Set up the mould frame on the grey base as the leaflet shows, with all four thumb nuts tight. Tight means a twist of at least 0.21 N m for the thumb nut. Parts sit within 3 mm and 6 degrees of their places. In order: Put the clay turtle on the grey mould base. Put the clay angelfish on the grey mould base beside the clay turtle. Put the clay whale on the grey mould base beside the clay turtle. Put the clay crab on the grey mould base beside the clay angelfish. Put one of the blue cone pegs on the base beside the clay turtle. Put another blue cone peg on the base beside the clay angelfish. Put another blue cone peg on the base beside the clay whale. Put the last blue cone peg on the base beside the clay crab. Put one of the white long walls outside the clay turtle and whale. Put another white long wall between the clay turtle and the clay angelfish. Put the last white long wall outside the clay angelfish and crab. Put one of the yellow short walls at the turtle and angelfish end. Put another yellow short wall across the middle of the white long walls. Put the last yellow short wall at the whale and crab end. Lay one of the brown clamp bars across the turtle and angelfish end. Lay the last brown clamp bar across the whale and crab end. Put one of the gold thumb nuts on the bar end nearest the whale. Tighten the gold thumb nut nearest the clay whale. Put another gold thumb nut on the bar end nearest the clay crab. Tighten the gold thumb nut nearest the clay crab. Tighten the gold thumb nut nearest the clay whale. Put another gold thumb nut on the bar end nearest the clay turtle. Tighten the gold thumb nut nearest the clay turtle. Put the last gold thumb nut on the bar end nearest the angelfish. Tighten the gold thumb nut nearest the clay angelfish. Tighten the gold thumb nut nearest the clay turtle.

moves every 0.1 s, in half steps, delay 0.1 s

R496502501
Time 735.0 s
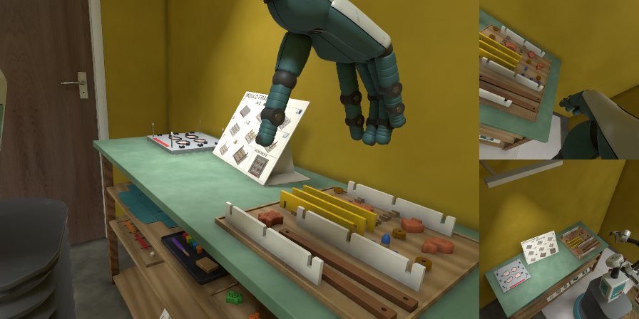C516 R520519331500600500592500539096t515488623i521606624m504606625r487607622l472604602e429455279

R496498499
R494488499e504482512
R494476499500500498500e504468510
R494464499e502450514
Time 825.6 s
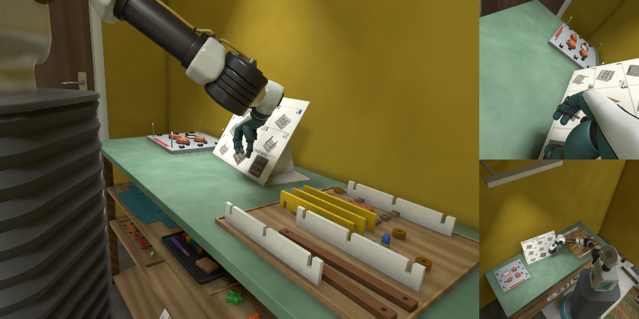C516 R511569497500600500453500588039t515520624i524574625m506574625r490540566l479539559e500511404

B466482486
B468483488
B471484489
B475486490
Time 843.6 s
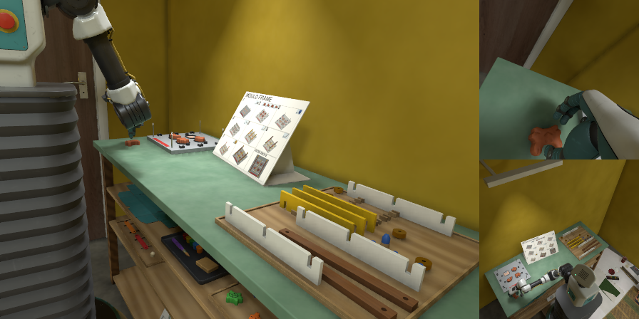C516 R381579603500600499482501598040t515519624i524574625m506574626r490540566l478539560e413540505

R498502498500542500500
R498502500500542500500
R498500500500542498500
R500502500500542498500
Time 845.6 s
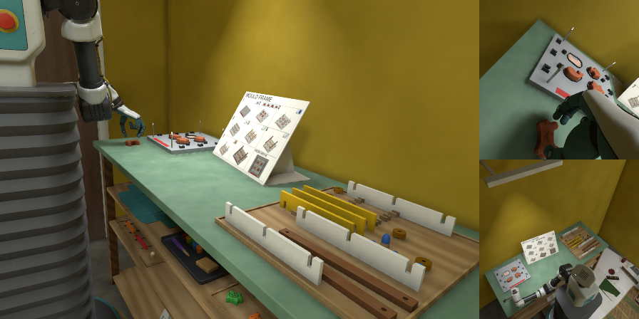C516 R381580604500600500591500542040t515519624i524574625m506574626r490540566l478539560e381539516

hold
hold
Rt500488500i500512500m500512500
Rt500484500i500516500m500516500
hold
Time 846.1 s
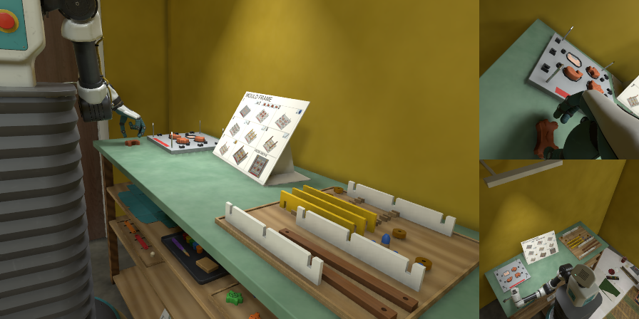C516 R381580604500600500591500542059t515510625i524585626m506584626r490540566l478539560e381539516

hold
hold
hold
R500510498
R500526498
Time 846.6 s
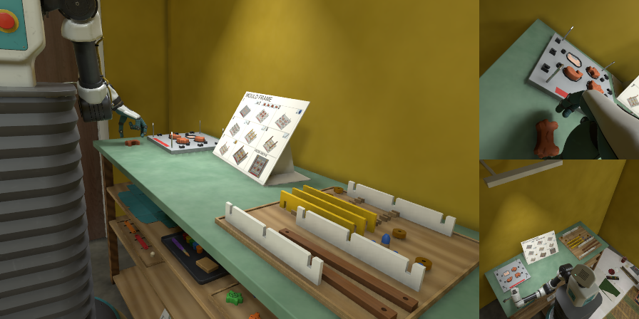C516 R381580604500600500591500542072t515503624i524590625m506590626r490540566l478539560e381539516

R500536498
R498532498
R500522498
hold
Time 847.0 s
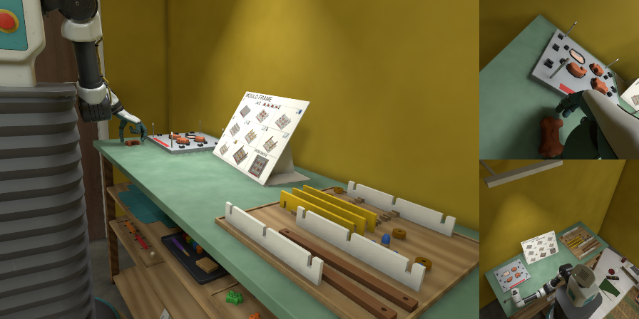C516 R381585603500600500591500542072t515503624i524590625m506590626r490540566l478539560e381540515

R500504498
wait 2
Rt500505500i500495500m500495500
hold
Rt500505500i500495500m500495500
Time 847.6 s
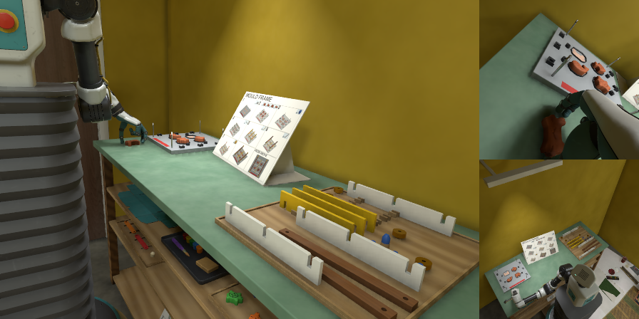C516 R381586603500600500591500542067t515506624i524587625m506588626r490540566l478539560e381540515

Rt500504500i500495500m500495500
Rt500504500i500495500m500495500
Rt500499500i500495500m500500499
Rt500499500i500495500m500501500
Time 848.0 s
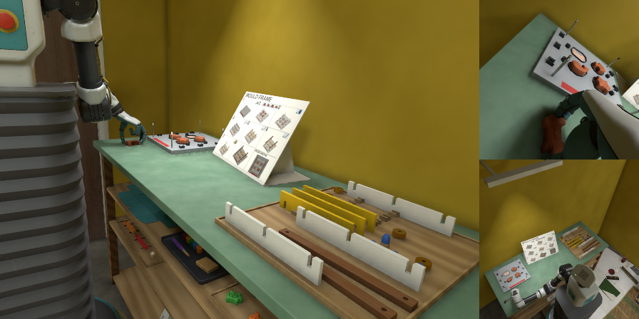C516 R381586603500600500591500542058t515509624i524581625m506584626r490540566l478539560e381540515

Ri500495500
Ri500495500
Ri500495500
Rt500504500i500499500m500498500
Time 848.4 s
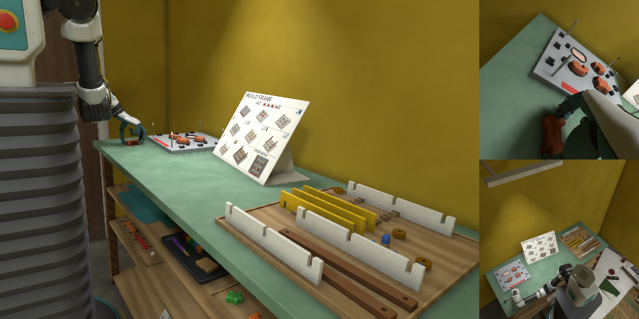C516 R381586603500600500591500542057t515507624i524575626m506585626r490540566l478539560e381540515

R498496498t500512499i499497499m500495499r500501498l501501498
R498472498t501518499i499494499m500492499r500500497
R502448502t501518498i499491498m500492498r500500497l501500497
R522436511500488500500t501518498i499489498m500490498r500500497l501500497
R542446522500474500500r500500497
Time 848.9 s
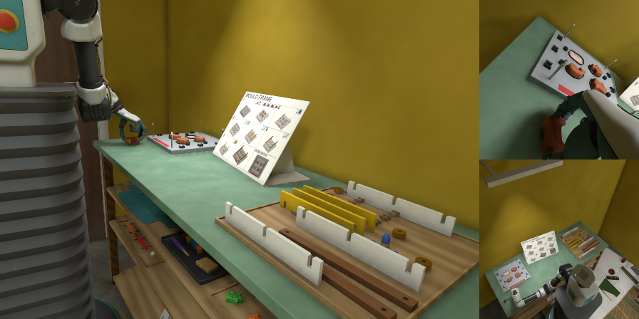C516 R382580604500600500590500543053t515511624i524575625m506583625r490540563l479539557e383539516

R559464529500464500500r500500497l500500498
R564482534500462500500t501518498r500500497l500500498
R566494534500460500500
R564498534500460500500r500501497l500501498
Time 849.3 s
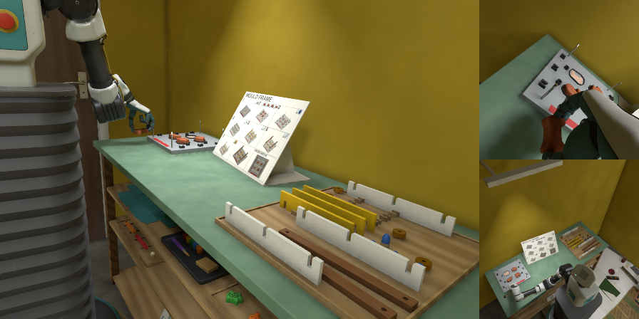C516 R395573611500600499575501566053t515511624i523575625m506583625r490540559l479539554e398539518

R566500534502460500500
R564500534502460502500
R566500534500460500500r500501499l500501499
R566498534500460500500
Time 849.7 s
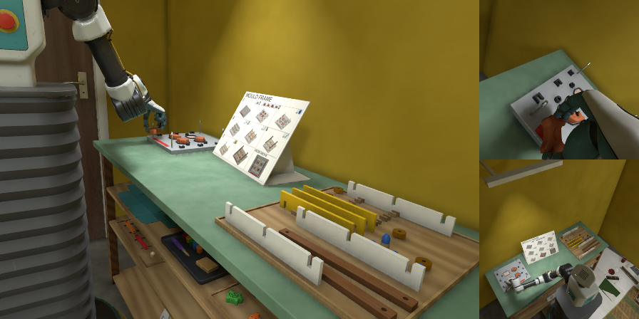C516 R408573618500600499554501584053t515511624i523575625m506583625r490541557l478541552e415534519

R566500532502462500500
R566500534502460502500r500501499l500501499
R566502534500460500500
R565500536500460500500
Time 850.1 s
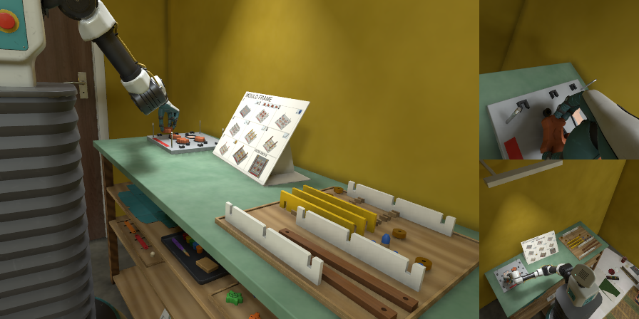C516 R422573625500600499529501596053t515511624i523575625m506583625r490542556l478542551e428526522

R564500534502460500500
R564498534502462502500
R566502534502462500500
R564504534502462500500
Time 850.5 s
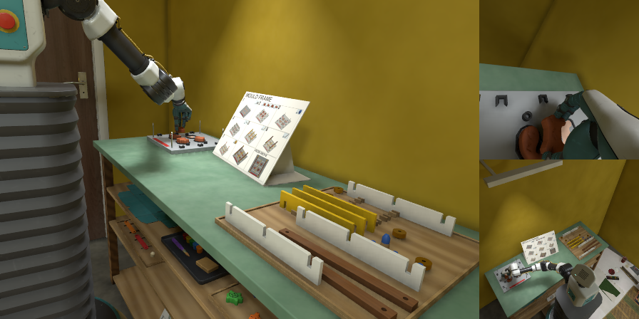C516 R433573631499600499506501600053t515511624i523575625m506583625r490542556l478542551e432518528

R553512526500468500500
R535516519500476500500
R515514508
R504506501
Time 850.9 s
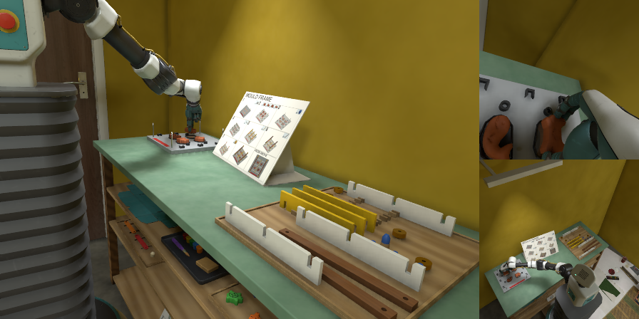C516 R443576636499600499486501599053t515511624i523575625m506583625r490542556l478542551e428512537

hold
hold
hold
R497510496502498498500
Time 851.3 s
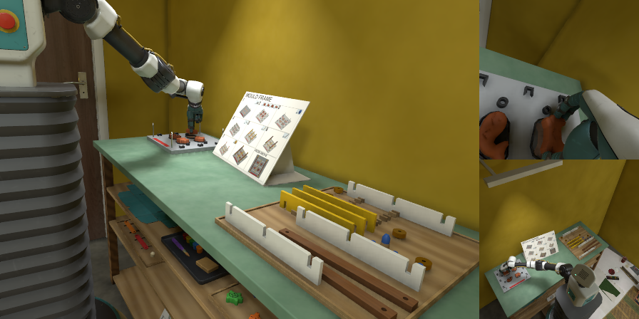C516 R443576637499600499485501599053t515511624i523575625m506583625r490542556l478542551e428512537

R497520496503498495500
R497524496
R498516498
R500512498
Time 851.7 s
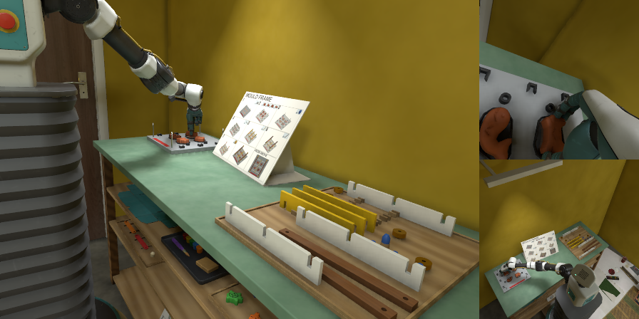C516 R443580636501600501484500599053t515511624i523575625m506583625r490542556l478542551e426513538

R500512498
hold
R498502498
hold
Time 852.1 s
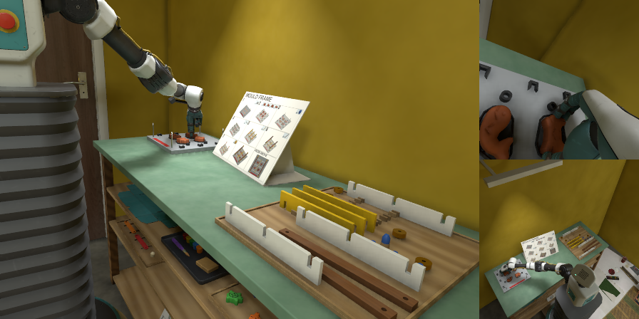C516 R443581636501600501484500599054t515510624i524575625m506583625r490542556l478542551e425513539

hold
Rt500509499i500495499m500495499
Rt500499500i500499500m500499500
Rt500498500i500502500m500502500
Rt500496500i500504500m500504500
Rt500492500i500515500m500509500r500499502l500499501
Rt500493500i500514500m500507500r500497503l501498505
Rt500498500i500509500m500503500r500499506l500499503
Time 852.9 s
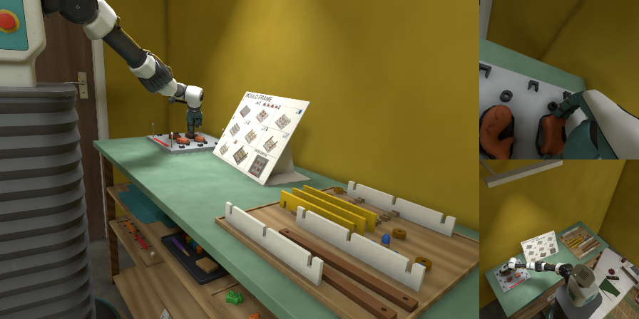C516 R443581636501600501484500599069t515503624i524585625m507590625r490541557l478541552e425513538

Rm500499500r500499504l501499505
R498486498t500502500r500500503l501499504
R498460498r500500502
R493428497r500500502l500499502
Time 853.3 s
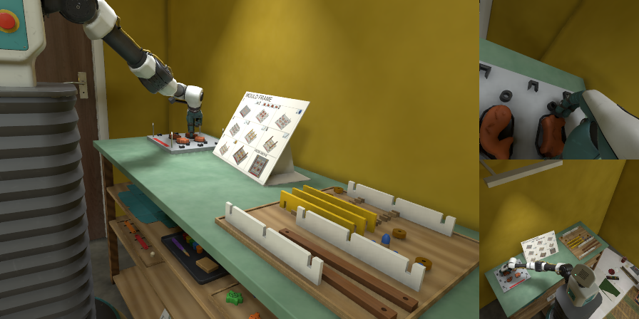C516 R443580636501600501484500599071t515503624i524590625m507590625r490540562l479539558e427513537

R483406493r500500502
R457410483500502500500r500500502l500500501
R424436470500504500500
R398466460500506500500r500500501
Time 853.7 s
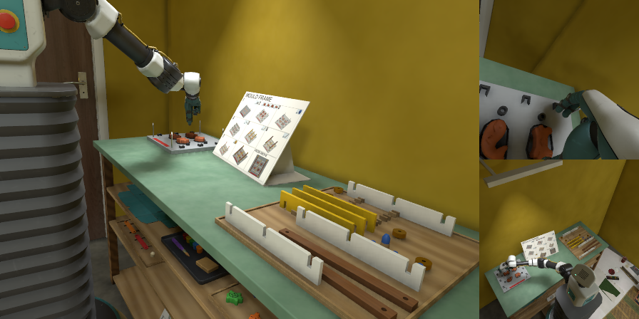C516 R436562634502600501486499599071t515503624i524590625m507590625r490540565l479539559e438512529

R387484456500506500500
R385494456498506502500
R383500456498506502500
R384502458500506502500
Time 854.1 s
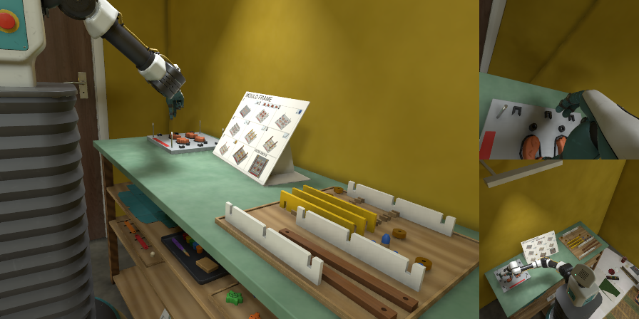C516 R416559626502600501490499599071t515503624i524590625m507590625r490540565l479539559e436519522

R383502456500506500500
R385500456498506500500
R386500458498506500500
R397502462500506500500
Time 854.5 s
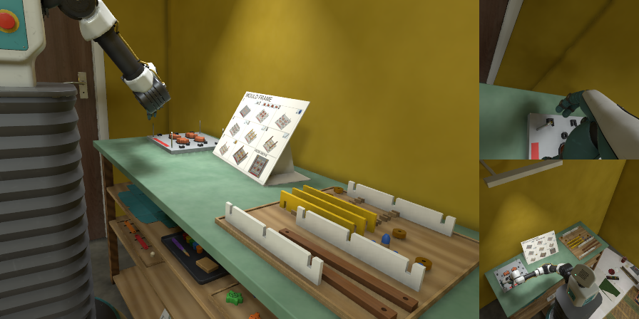C516 R391559616501600501495499600071t515503624i524590625m507590625r490540565l479539559e419532519

R416502469500506500500
R446502478
R474502488
hold
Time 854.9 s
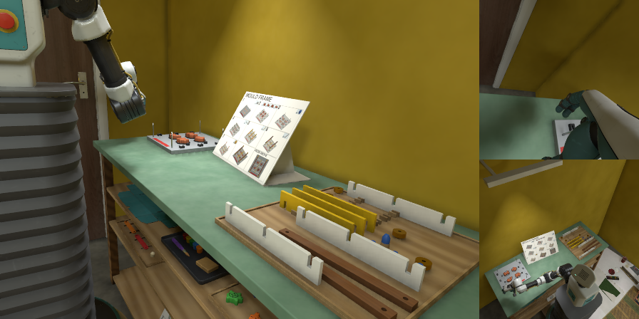C516 R379559612501600501498499600071t515503624i524590625m507590625r490540565l479539559e406538516

hold
hold
hold
B498499495
B494497487
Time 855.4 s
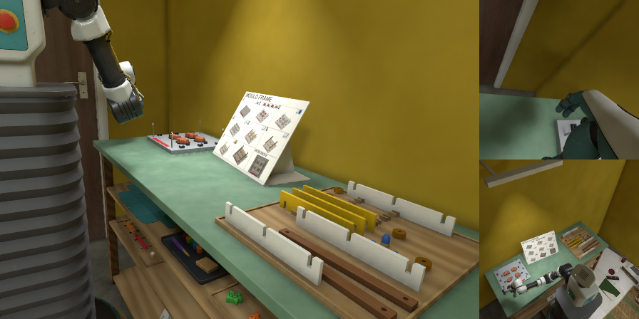C516 R379560612501600501498499600071t515503624i524590625m507590625r490540565l479539559e407538516

B490495476
B486494467
B482493458
B477491449
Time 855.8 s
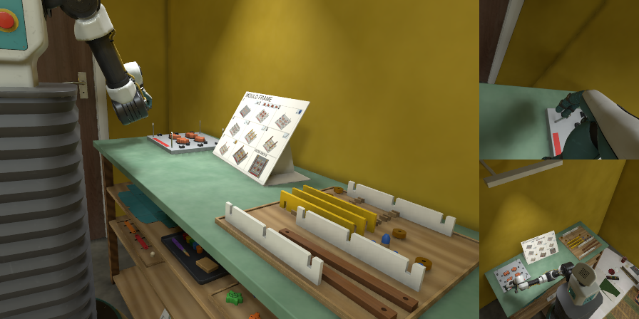C516 R394560606501600500505500600071t515503624i524590625m507590625r490540565l479539559e416538507

B474489440
B471488433
R500500498 B469488428
B466487423
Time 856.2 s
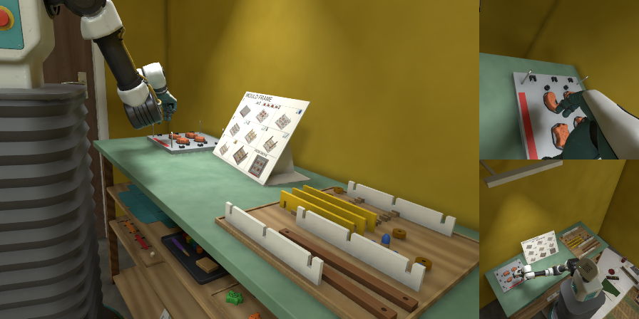C516 R429560589501600500522500597071t515503624i524590625m507590625r490540565l479539559e434538486

B465486418
B463486416
B463486415
B463486415
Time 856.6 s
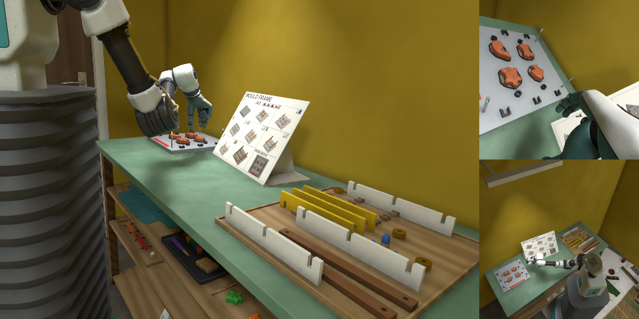C516 R469560556501600500544500590071t515503624i524590625m507590625r490540565l479539559e451538455

B463486415
B464486418
B466486422
B468487425
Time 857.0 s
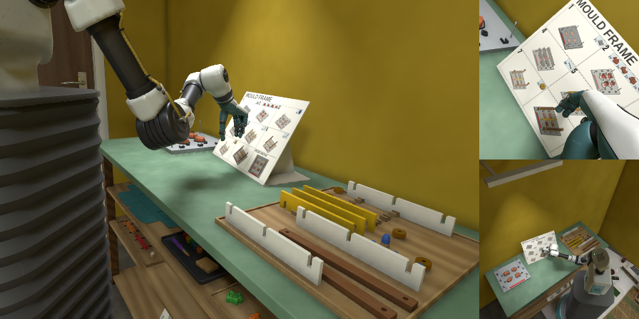C516 R501559515501600500564499576071t515503624i524590625m507590625r490540565l479539559e459538421

B471489432
B473490439
B477490446
B481491455
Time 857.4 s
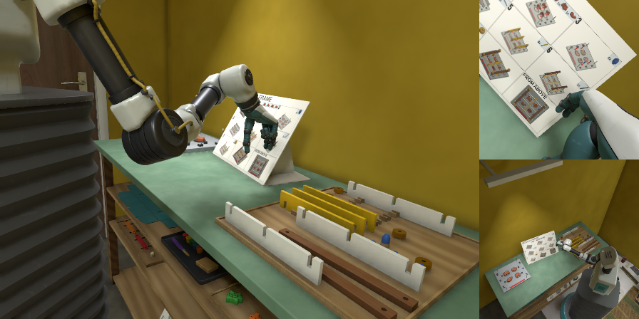C516 R520559473501600500579499562071t515503624i524590625m507590625r490540565l479539559e460538394

B485493464
B489495474
B493497484
hold
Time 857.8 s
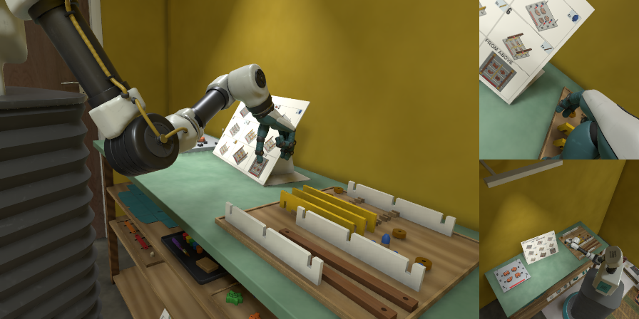C516 R526559455501600499584499555071t515503624i524590625m507590625r490540565l479539559e459538382

hold
hold
hold
hold
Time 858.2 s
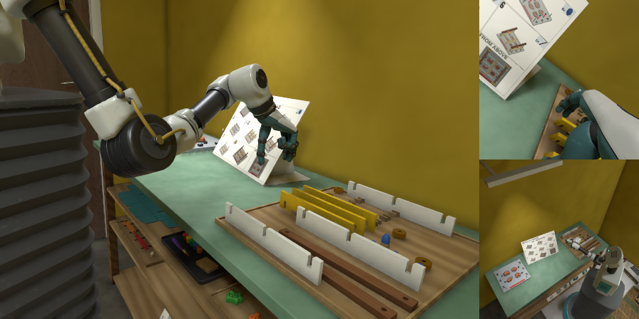C516 R526559455501600499584499555071t515503624i524590625m507590625r490540565l479539559e459538382

R501500496t500502500i500499500m500499500
R515500481500502500500t500512500i500488500m500488500
R535502464t500512500
R555502442500504500500t500511500i500488500m500488500
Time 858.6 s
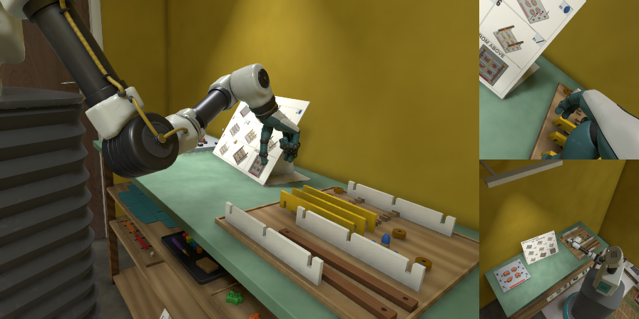C516 R531560451501600499584499554050t515514624i524579625m507579625r490540565l479539559e462536378

R567502428500506500500t500510500i500488500m500488500
R575500423500508500500t500509500i500488500m500489500
R575500423502506500500t500509500i500494500m500495500
R575500423502506500500t500500499
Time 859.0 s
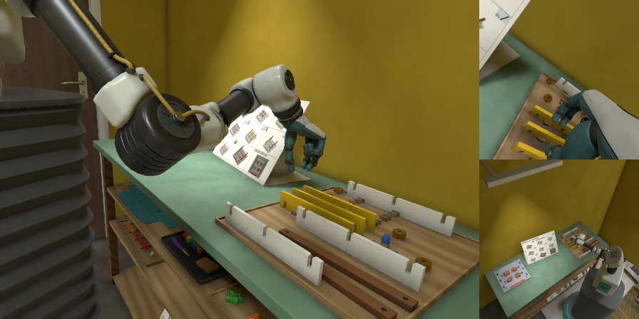C516 R544560437501600499586499550029t515524624i524568626m506568625r490540565l479539559e474526362

R574500421500506500500t501505499i499496499m500495499r500501499l500500499
R575500423500508500500t500501500i500498500m500498500r500500501l501500500
R574500421500508500500t501508499i500496499m500496499r500500499l500500499
R575502423500506500500t500501500i500501500m500501500r500500501l500500501
